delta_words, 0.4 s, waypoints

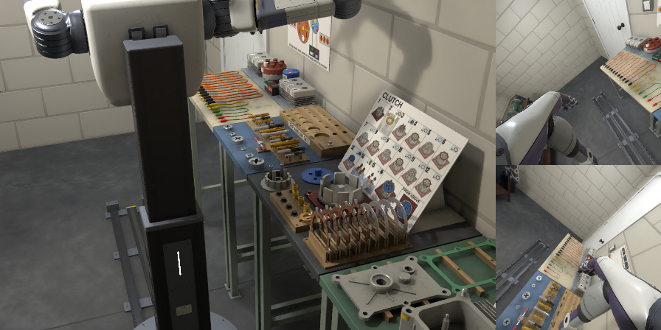R 17 333 1848, 0 100 0, -31 0 95, 96, tips 15 -12 123, 21 106 124, 4 106 125, -13 107 122, -28 104 102. L -365 353 1891, 0 100 0, 31 0 -95, 96, tips 15 12 123, 21 -106 124, 4 -106 125, -13 -107 122, -28 -104 102. Base. Camera 1746, -1 46 89, 100 2 0

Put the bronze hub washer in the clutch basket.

R down 1 away 2 tipaway 0 L down 1 away 2 tipaway 0 B500500443
